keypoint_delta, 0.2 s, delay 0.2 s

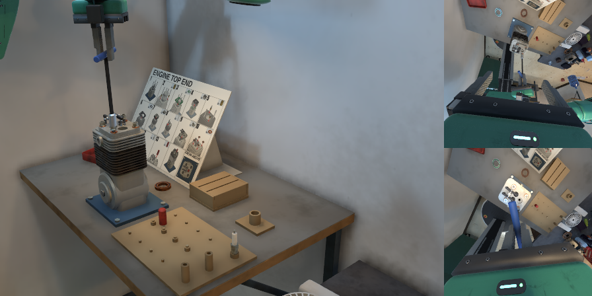R -268 207 1085, 1 100 0, 99 -1 -10, 13. L -169 51 1317, -28 83 -48, 79 -9 -61, 110. Base. Camera 610, 0 38 93, 100 1 0

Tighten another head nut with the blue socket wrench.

R500509500513499498487499501 L500500500 B500500500
